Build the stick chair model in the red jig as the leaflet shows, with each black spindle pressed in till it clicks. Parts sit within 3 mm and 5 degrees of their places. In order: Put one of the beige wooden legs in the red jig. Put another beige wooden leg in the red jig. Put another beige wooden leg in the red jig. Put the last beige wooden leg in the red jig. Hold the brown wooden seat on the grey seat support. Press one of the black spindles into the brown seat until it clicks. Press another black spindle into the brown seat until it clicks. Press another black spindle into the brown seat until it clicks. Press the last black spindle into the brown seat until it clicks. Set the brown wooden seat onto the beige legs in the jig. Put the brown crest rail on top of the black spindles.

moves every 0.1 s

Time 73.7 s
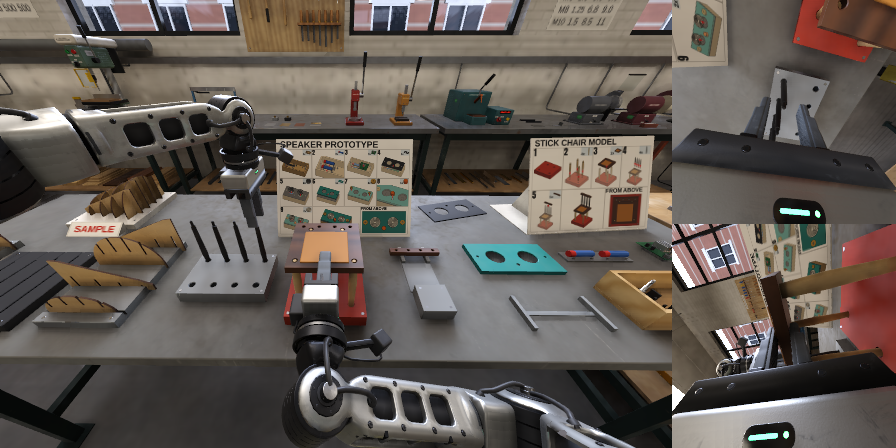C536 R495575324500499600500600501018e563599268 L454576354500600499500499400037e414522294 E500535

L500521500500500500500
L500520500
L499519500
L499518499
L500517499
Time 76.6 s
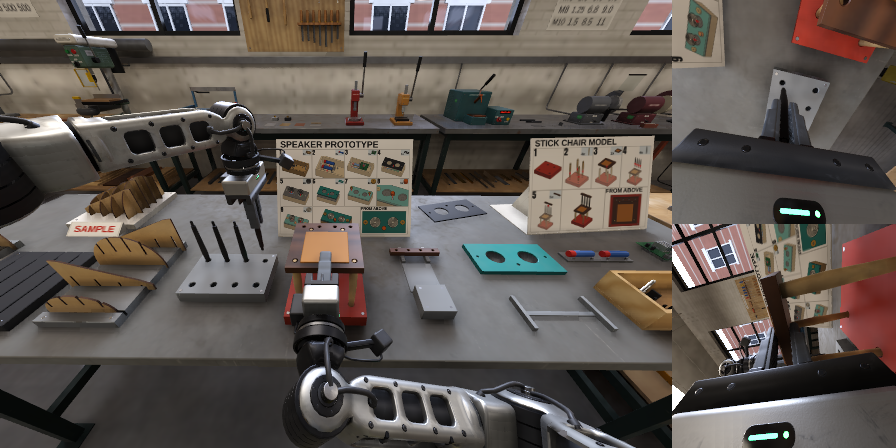C536 R495575324500499600500600501018e563599268 L454575353500600500500500400011e413523293 E500535

L500467501
L500465501
L500463501
L502463501
L507465500e513481499
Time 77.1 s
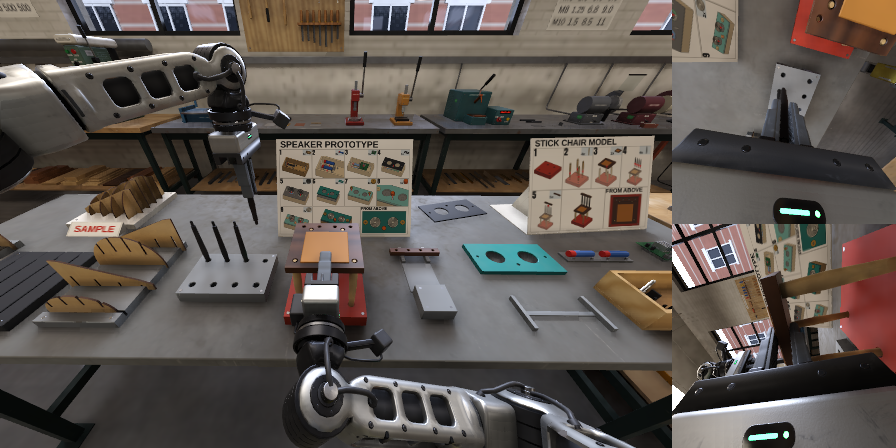C536 R495575324500499600500600501018e563599268 L454556353500600499500499400011e417515293 E500535

L513468498
L522476496
L529485495
L532494494
L531499493
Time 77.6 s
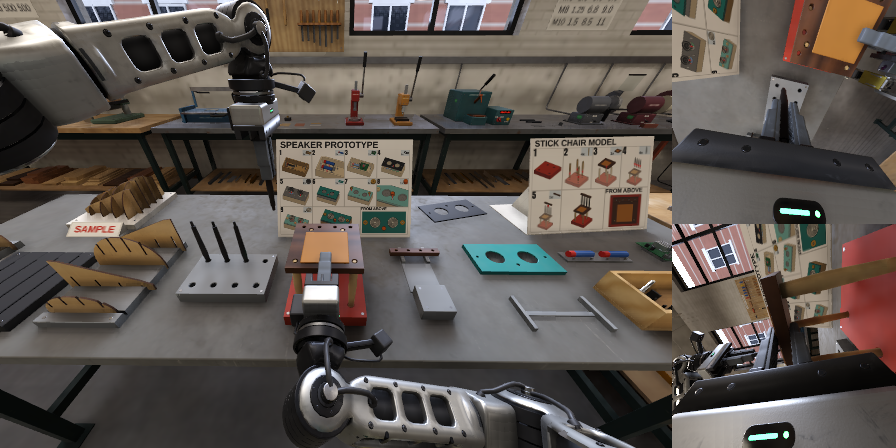C536 R495575324500499600500600501018e563599268 L466547351500600499501499400011e426509294 E500535

L529502493
L527504494
L524506495
L519508496
L512510497
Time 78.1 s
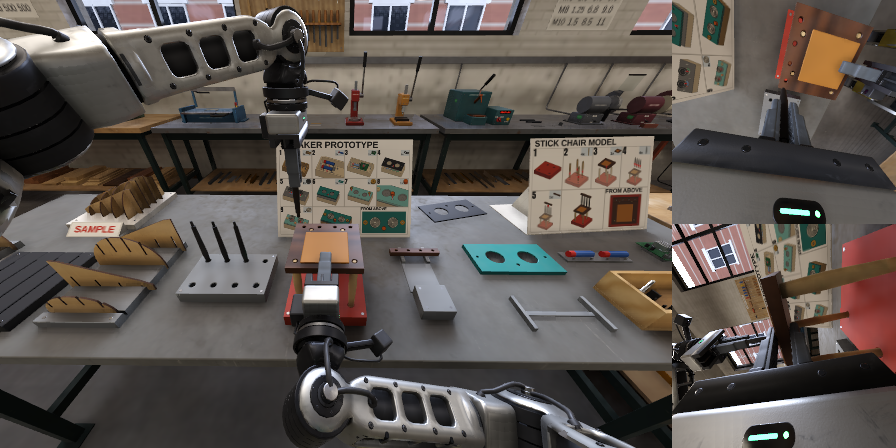C536 R495575324500499600500600501018e563599268 L481549348500600499500499400011e433509296 E500535

L507511497
L503508498
L501503500
hold
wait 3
L501501501
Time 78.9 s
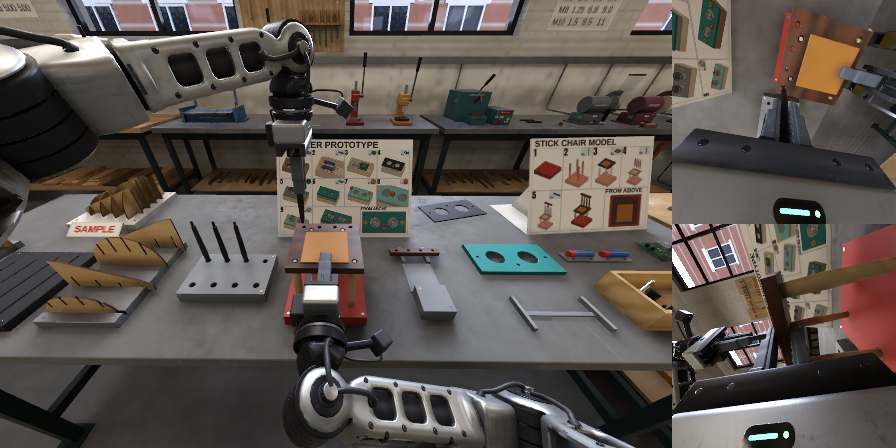C536 R495575324500499600500600501018e563599268 L482552347500600499500499400011e433510296 E500535

L501502501
L501502502
L501503502501499500500
L501504501
L500504500500500500500
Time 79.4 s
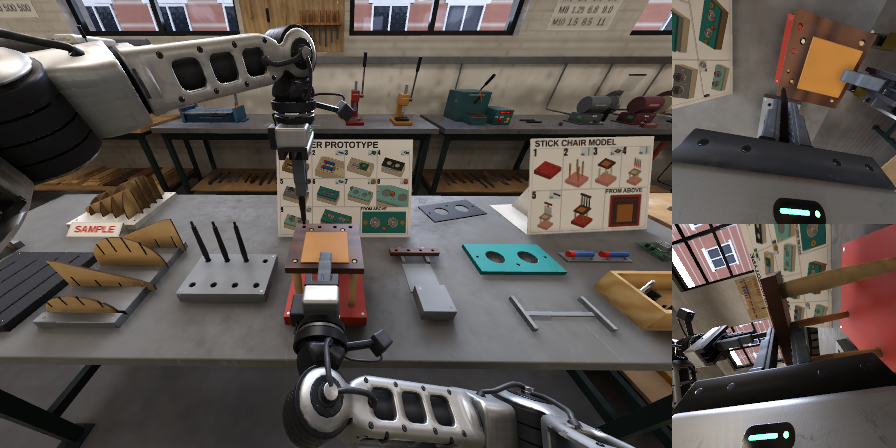C536 R495575324500499600500600501018e563599268 L483554348500600500501500400011e433511296 E500535

L500503500
L501503501
L501504501
L501505500
L500505499
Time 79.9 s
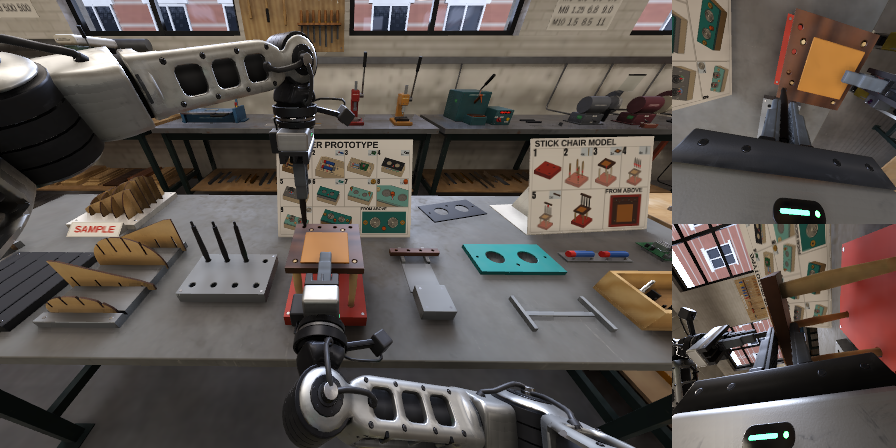C536 R495575324500499600500600501018e563599268 L483555348500600500501500400011e433511297 E500535

L499506500
R500500501500500500500 L500500501
hold
hold
hold
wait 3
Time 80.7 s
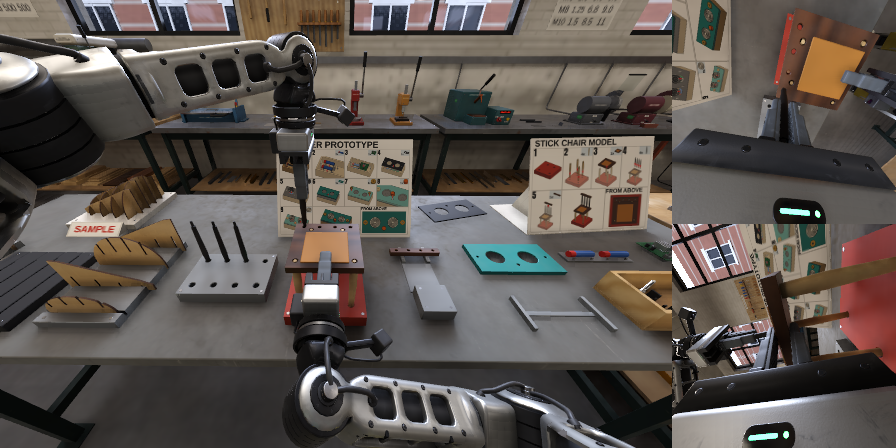C536 R495575324500499600500600501018e563599268 L483555348500600500501500400011e433511296 E500535

L499500499
hold
L499500500
L499501500
L499502499
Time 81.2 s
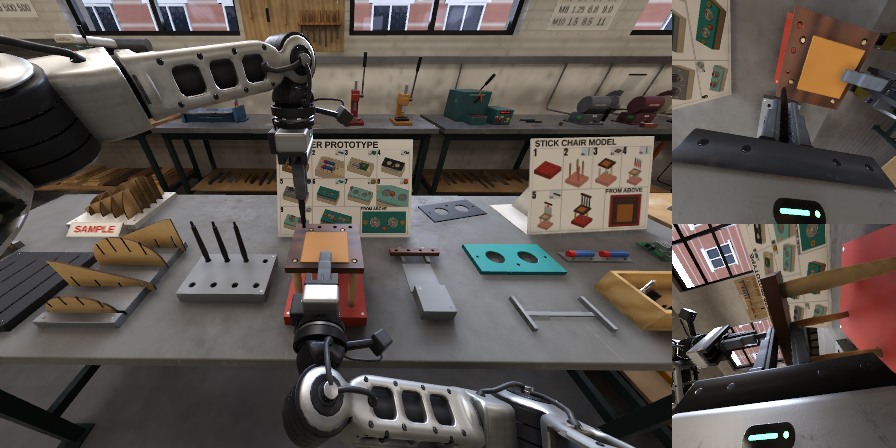C536 R495575324500499600500600501018e563599268 L482555347500600500501500400011e433512296 E500535

L500503499
L500503500
L500503501
L500503501
L500503500
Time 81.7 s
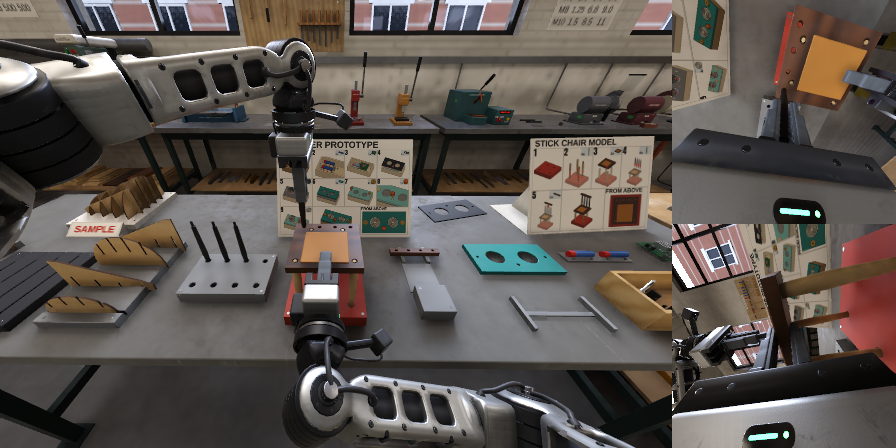C536 R495575324500499600500600501018e563599268 L482557347500600500501500400011e432512297 E500535

L500503500
L499502500
L499502500
L499502501
L500502501
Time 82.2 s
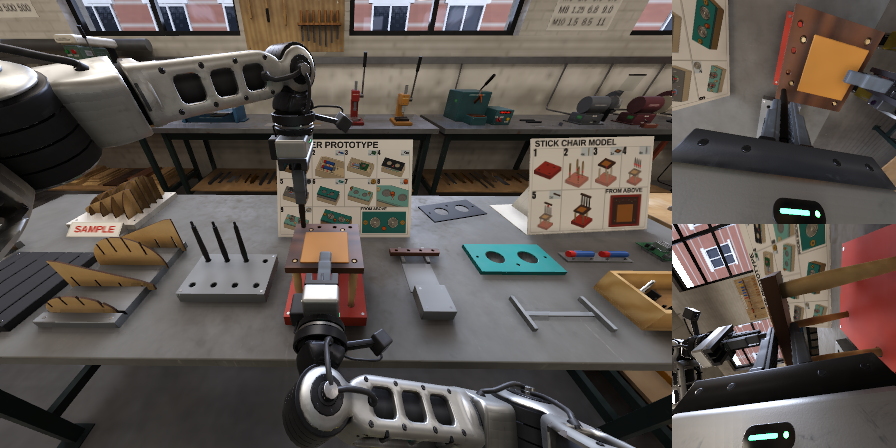C536 R495575324500499600500600501018e563599268 L482558348500600500501500400011e432513297 E500535

L500503501
L500503501
L500503501
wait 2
L500501501
L500500501
L500498500
L500497500
hold
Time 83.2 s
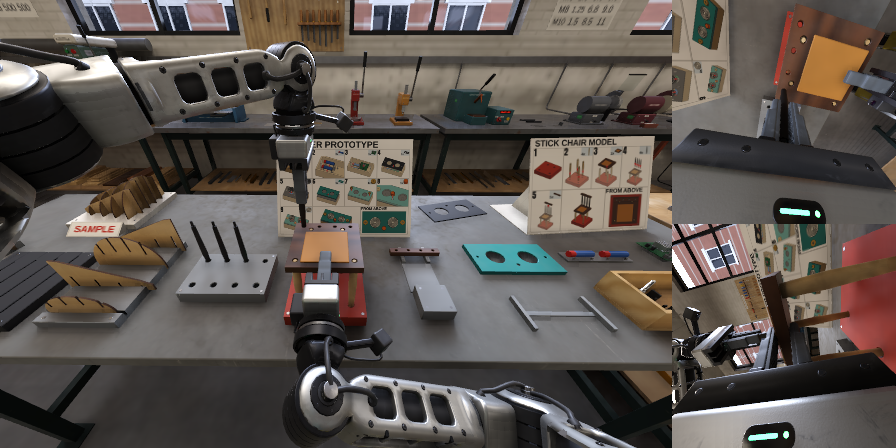C536 R495575324500499600500600501018e563599268 L482558347500600500501500400011e432513297 E500535

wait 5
R500501499
hold
hold
L500500500
L500501500500500500529
hold
hold
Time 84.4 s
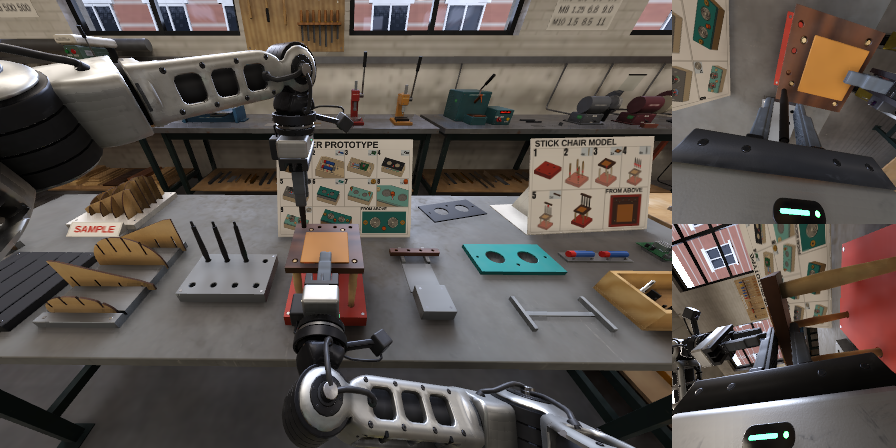C536 R495575324500499600500600501018e563599268 L482558348500600500501500400040e432513297 E500535

hold
hold
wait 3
L493497500
L485493501
L478491502
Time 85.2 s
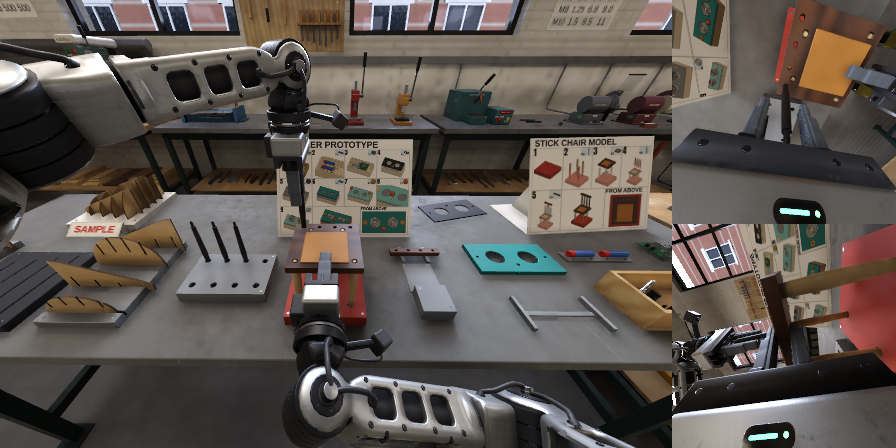C536 R495575324500499600500600501018e563599268 L480557348500600500501500400040e430512296 E500535

L475491502
L469493502
L464497503
L459501505
L456503507500500500497
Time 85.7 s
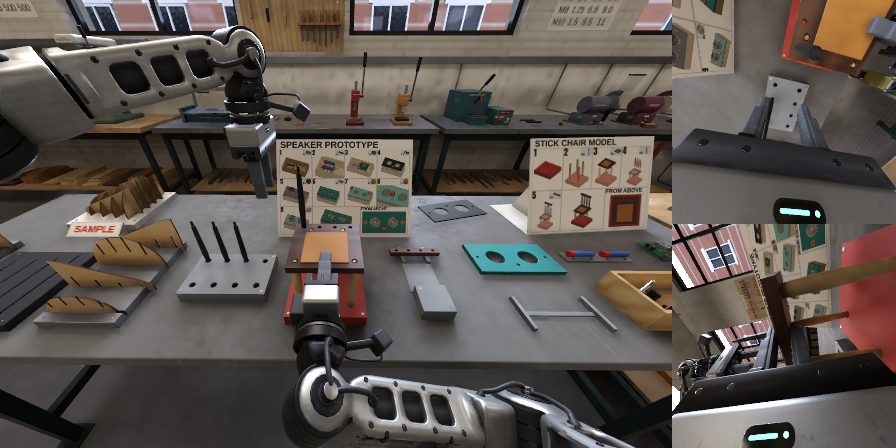C536 R495575324500499600500600501018e563599268 L462554349500600500501500400040e419512293 E500535

L455506509
L457511510
L465524508
L475537505
L487543501
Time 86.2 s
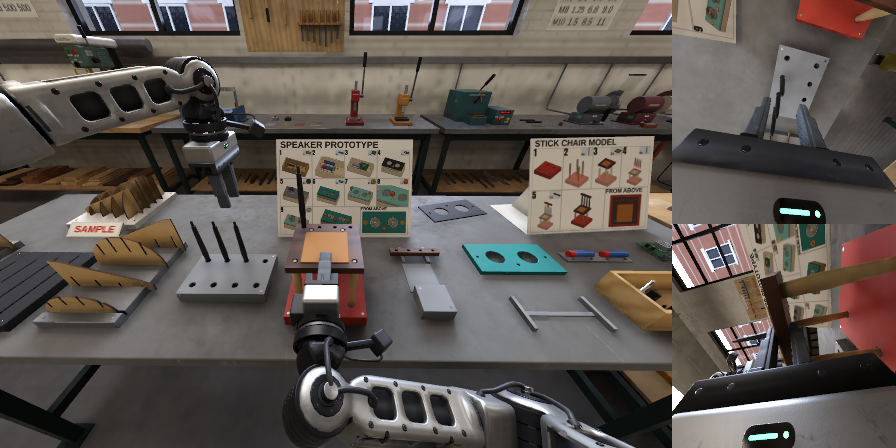C536 R495575324500499600500600501018e563599268 L441564353500600500501500400037e408519289 E500535

L496543499e492516500
L499540499e495512500
L500537500e497514501
L500534500
L500531500
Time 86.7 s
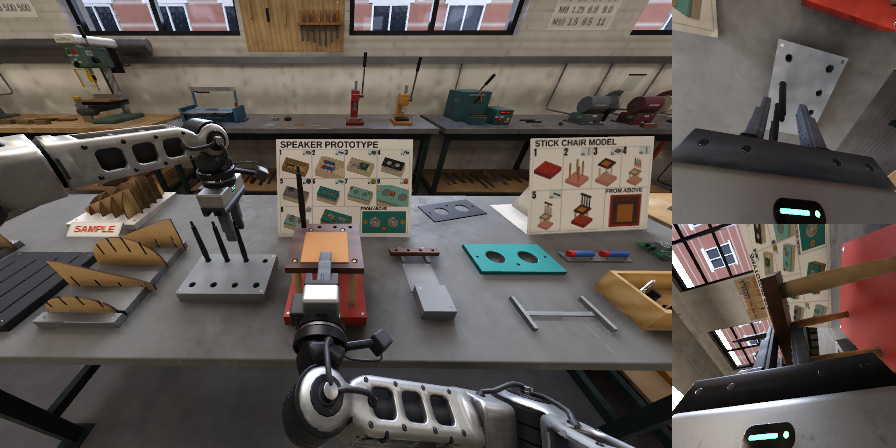C536 R495575324500499600500600501018e563599268 L440585353500600500501500400037e405527290 E500535

L500525500
L501519499
L500510499
L500503500
hold
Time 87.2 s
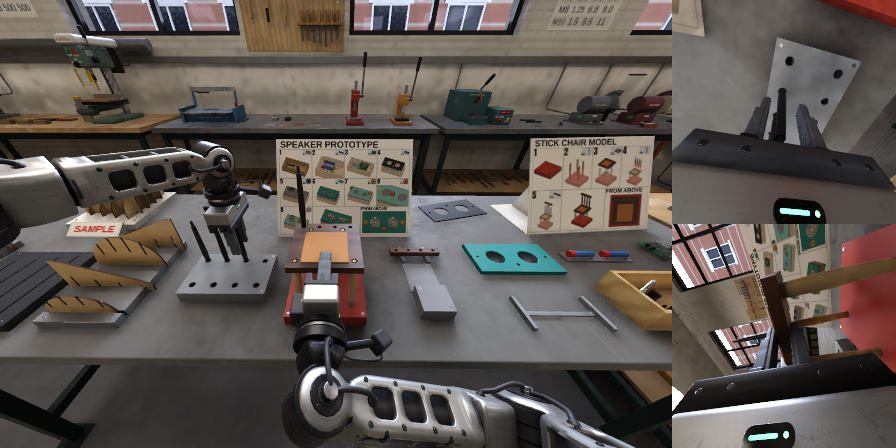C536 R495575324500499600500600501018e563599268 L440594353500600500501500400037e405531290 E500535

hold
L500500502499500500463
L500500503
L500500502500500500500
hold
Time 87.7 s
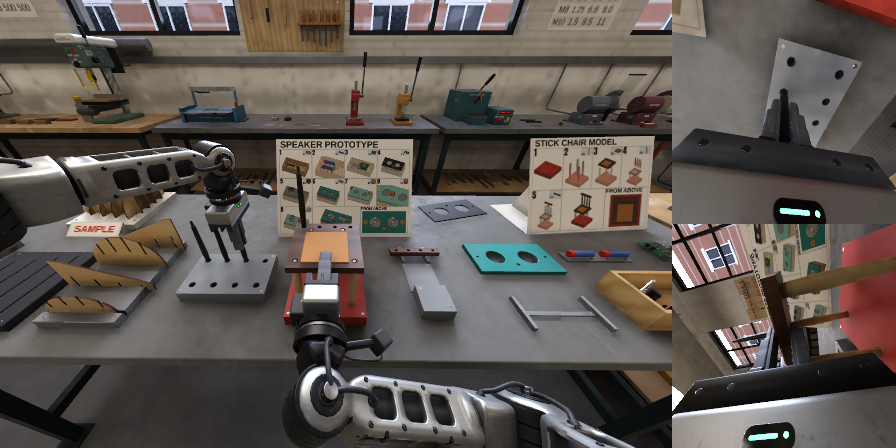C536 R495575324500499600500600501018e563599268 L440594353500600500501500400011e406531291 E500535

hold
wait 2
L501494501
L501487501
L501483501
L500481500
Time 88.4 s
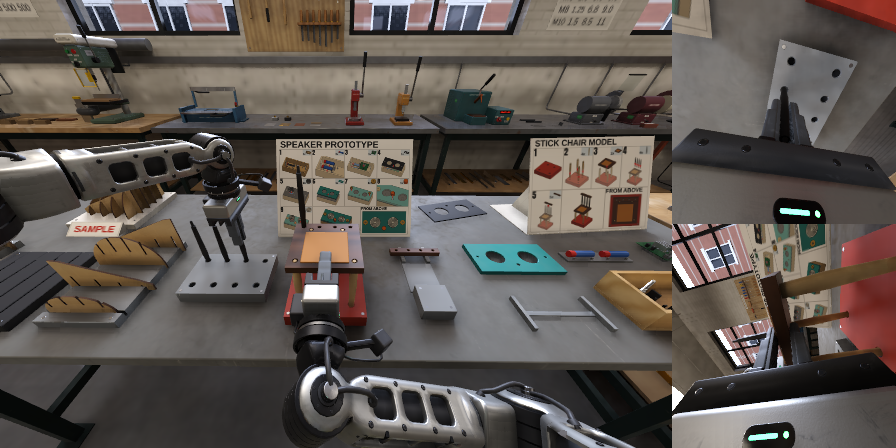C536 R495575324500499600500600501018e563599268 L440589354500600500501500400011e406529290 E500535

L501479500
L501477500
L501474501
L500471502
L500468501
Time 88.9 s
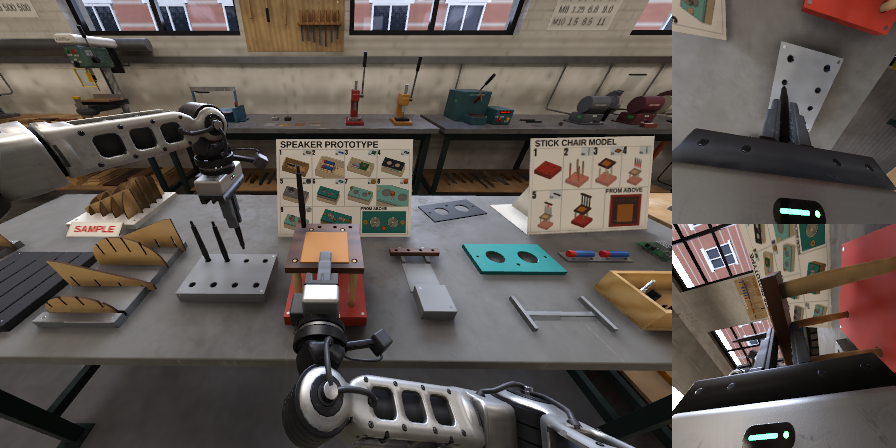C536 R495575324500499600500600501018e563599268 L441576354500600500501500400011e407523290 E500535

L500466500
L500465500
L501465500
L505464499
L510464496
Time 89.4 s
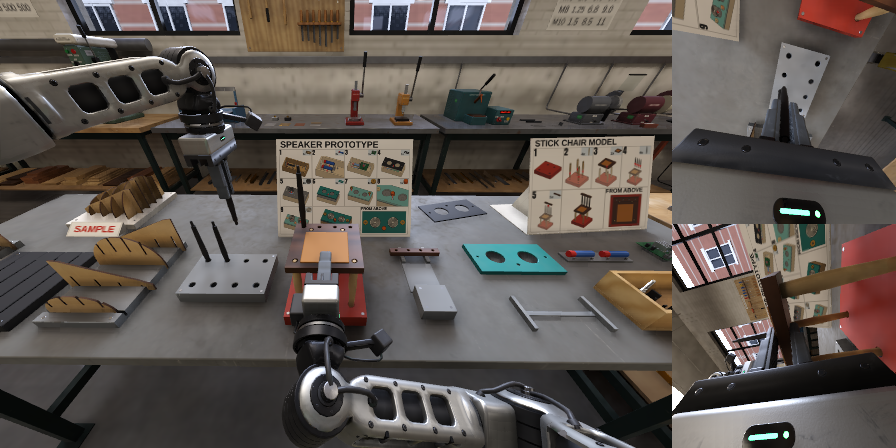C536 R495575324500499600500600501018e563599268 L442557354500600500501500400011e411515290 E500535

L519470490e509482498
L526479485
L532489482
L535496481
L536500482
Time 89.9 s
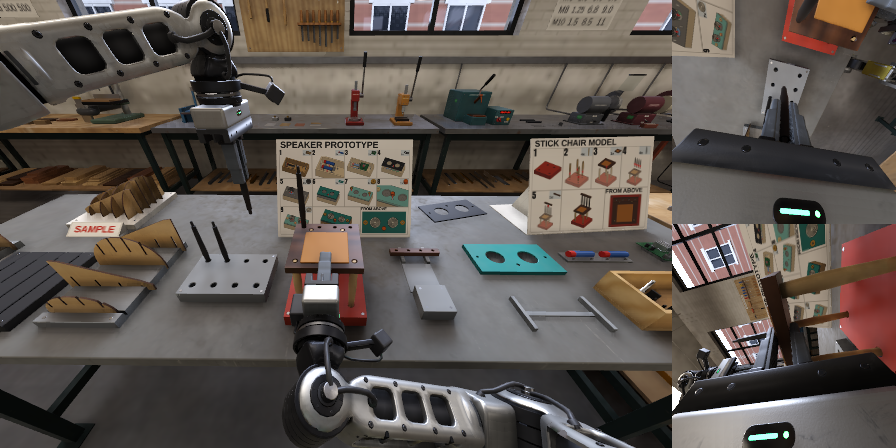C536 R495575324500499600500600501018e563599268 L456547346500600500501500400011e415509290 E500535

L536502483
L536502485
L535501487
L534500491
L532499494
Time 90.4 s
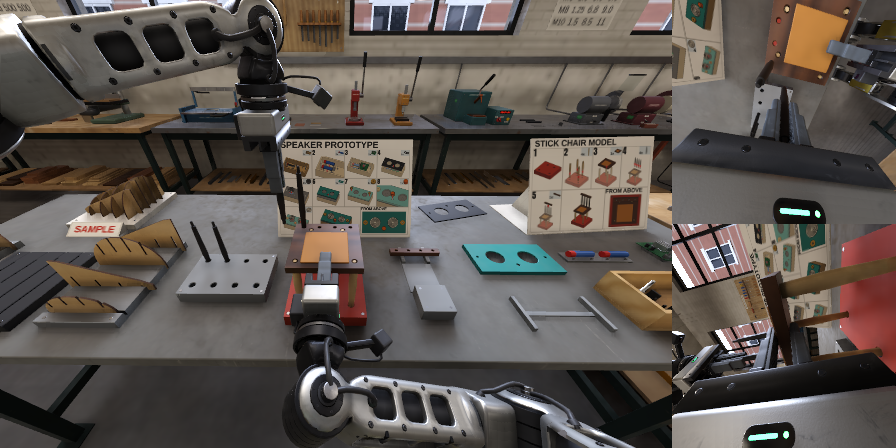C536 R495575324500499600500600501018e563599268 L475547339500600500501500400011e422508292 E500535

L531501498
L529503502
L525503507
L519503512
L511504516
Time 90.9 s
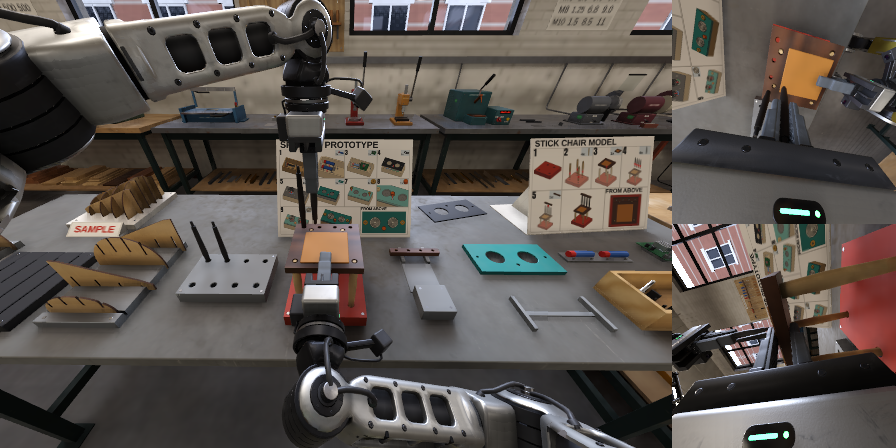C536 R495575324500499600500600501018e563599268 L490548341500600499501499400011e436508296 E500535

L504505518
L500506516
L498508511501500500500
L499507506
L500504503
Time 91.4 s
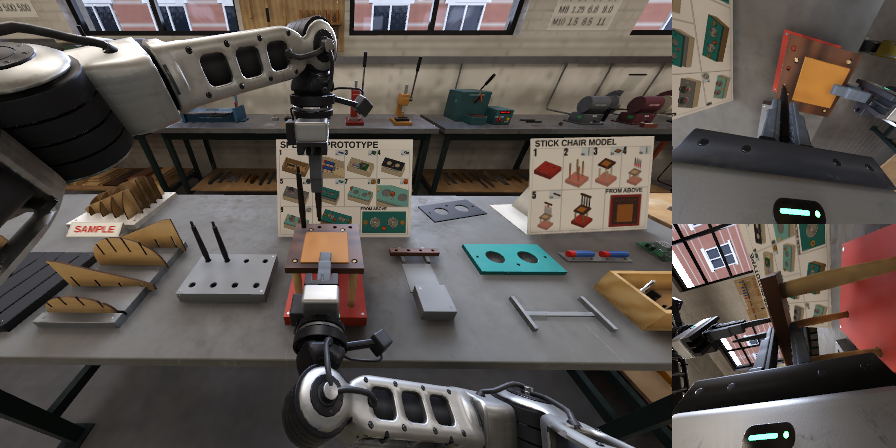C536 R495575324500499600500600501018e563599268 L490552348500600500501500400011e441511297 E500535

L501503501
L500503500
L499503499
L499503500
L500503500
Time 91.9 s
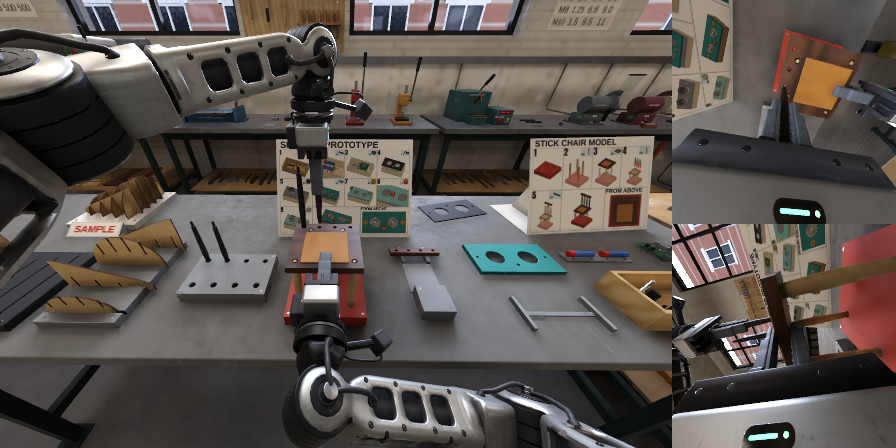C536 R495575324500499600500600501018e563599268 L490553348500600500501500400011e440511297 E500535

hold
L500501500
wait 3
L500501499
hold
L500502499
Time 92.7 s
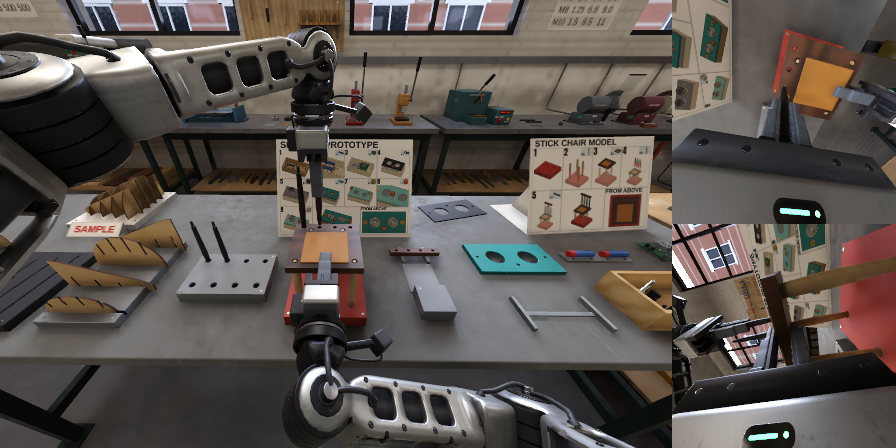C536 R495575324500499600500600501018e563599268 L490554348500600500501500400011e440512297 E500535

L500502499
hold
hold
hold
L500501500
hold
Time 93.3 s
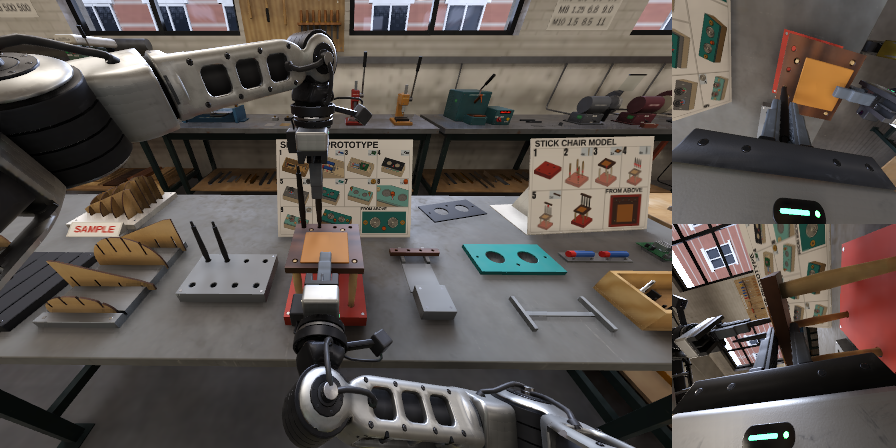C536 R495575324500499600500600501018e563599268 L490555347500600500501500400011e439512297 E500535

L499501500
L499502500
hold
L500502500
L500503500
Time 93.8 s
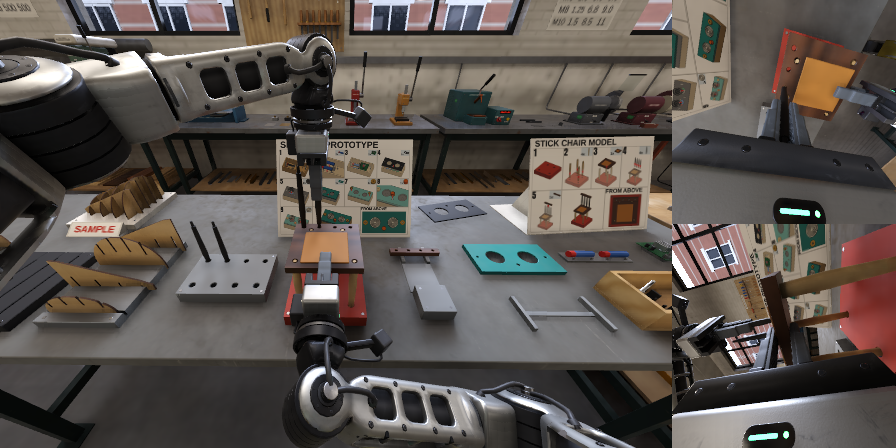C536 R495575324500499600500600501018e563599268 L490556347500600500501500400011e439512298 E500535

L500504500
L500504500
L499503500
L500503500
L500504500
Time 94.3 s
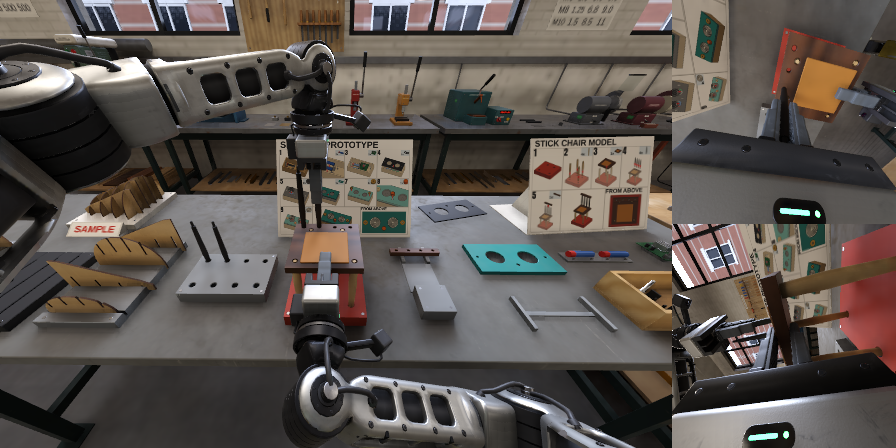C536 R495575324500499600500600501018e563599268 L490558347500600500501500400011e438513298 E500535

L500504500
L500503500
L499503500
L500503500
L500504501
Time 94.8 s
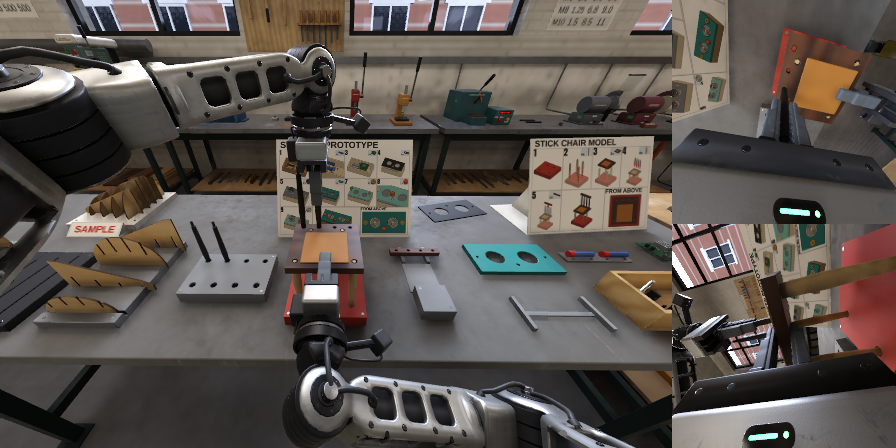C536 R495575324500499600500600501018e563599268 L490558347500600500501500400011e438514298 E500535

L500505501
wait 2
L499503500
L499501500
L500500500
L500499500
hold
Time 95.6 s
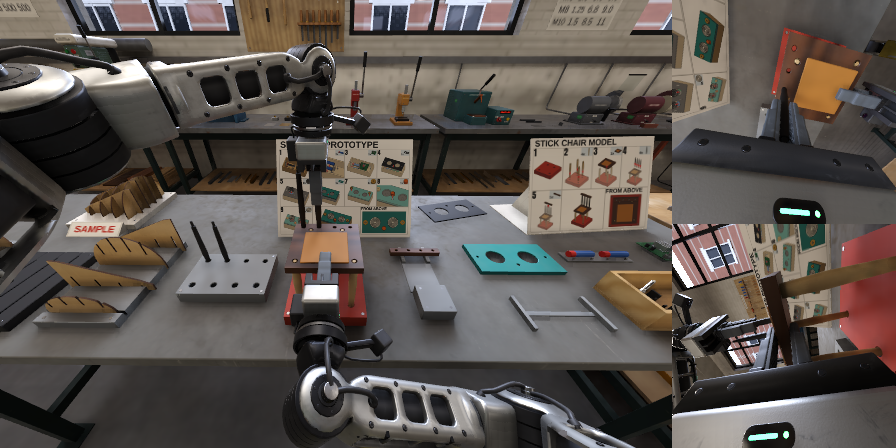C536 R495575324500499600500600501018e563599268 L490558347500600500501500400011e438513298 E500535

hold
L500499500
hold
hold
L500498500
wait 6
L500499499
L500500499500500500529e500496499
L500501499
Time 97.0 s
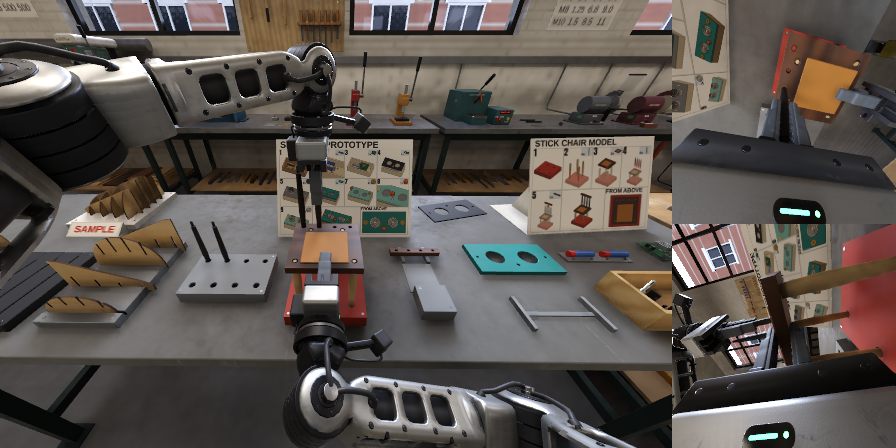C536 R495575324500499600500600501018e564599268 L490558347500600501501501400026e438513298 E500535

L500500499
hold
hold
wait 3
L494499501
L487497501
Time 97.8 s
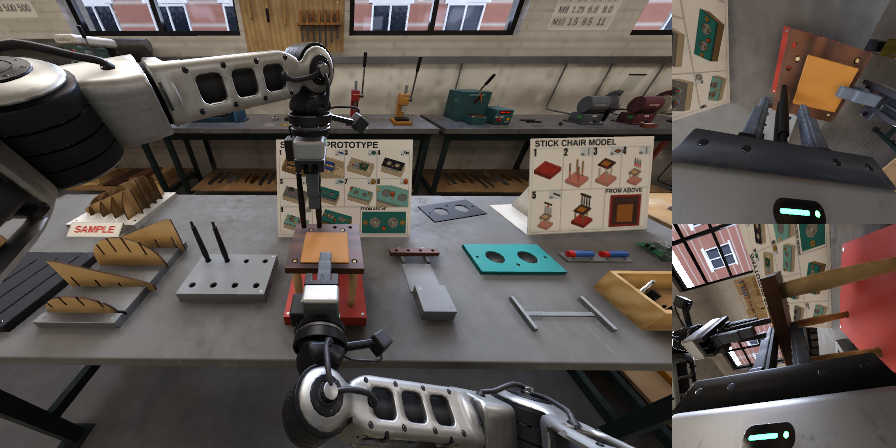C536 R495575324500499600500600501018e563599268 L489558347500600500501500400040e437512297 E500535

L480495501
L476494501
L474493501
L471492501
L467493502
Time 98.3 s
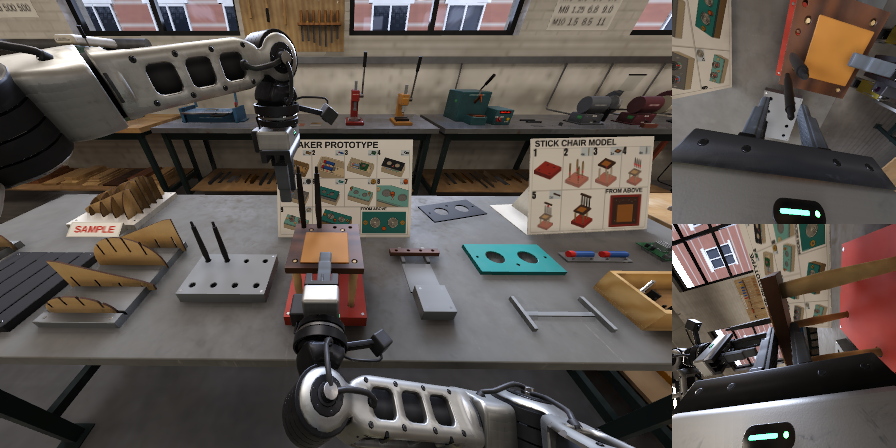C536 R495575324500499600500600501018e563599268 L474554347500600501501501400040e427511295 E500535

L463494505
L460497506
L458500506
L457503506
L456504507499500500497
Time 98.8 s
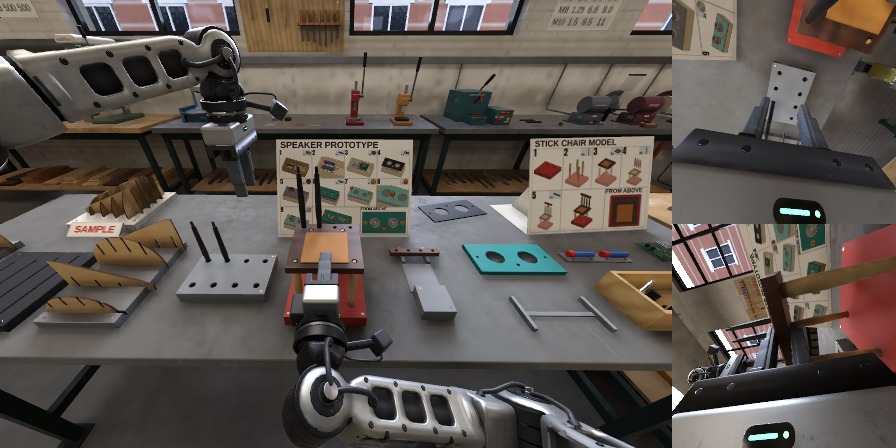C536 R495575324500499600500600501018e563599268 L452554350501600500501500400040e415513291 E500535

L455505508
L456507508
L459513508500500501500
L464521507
L475531504
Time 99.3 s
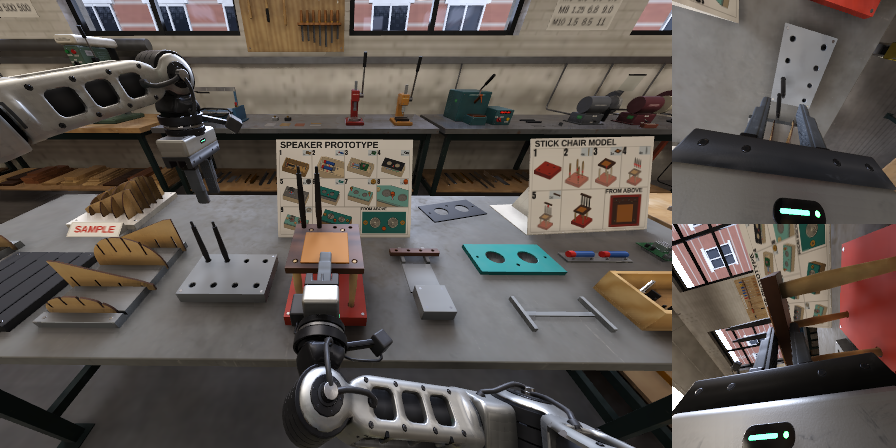C536 R495575324500499600500600501018e563599268 L430561354500600500501500400037e406517288 E500535

L487538502e489514496
L495540500e492513498
L499538498
L499535497
L499531498
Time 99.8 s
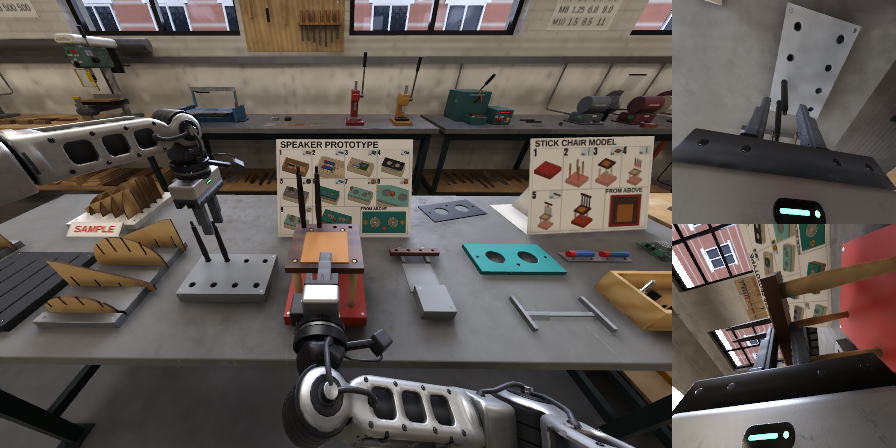C536 R495575324500499600500600501018e563599268 L428582353500600500501500400037e401525287 E500535

L500529499
L501527499
L502523500
L502517501
L502509501
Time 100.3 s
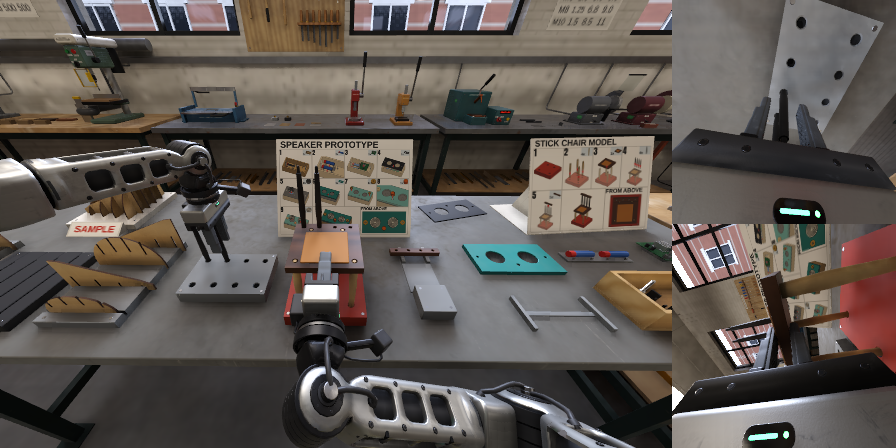C536 R495575324500499600500600501018e563599268 L428594353500600500501500400037e401531287 E500535

hold
L500500500
hold
L500500500500500500463
hold
hold
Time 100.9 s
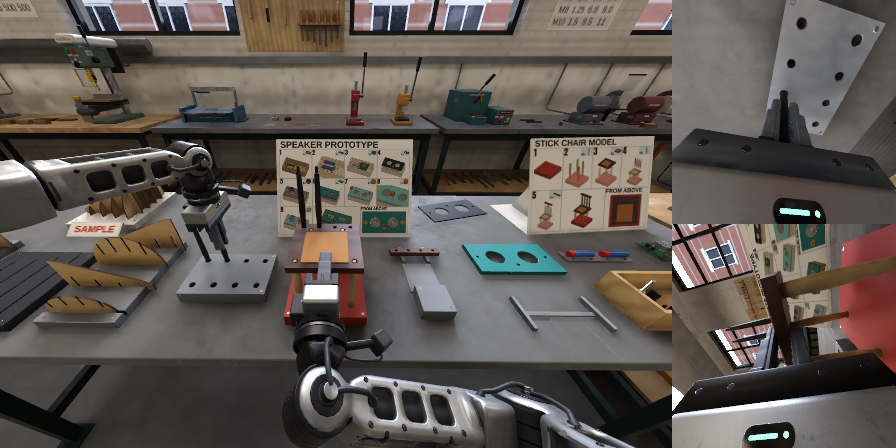C536 R495575324500499600500600501018e563599268 L428594353500600500501500400011e401531287 E500535

hold
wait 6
L499495500
L499489499
L499484499
L500482500
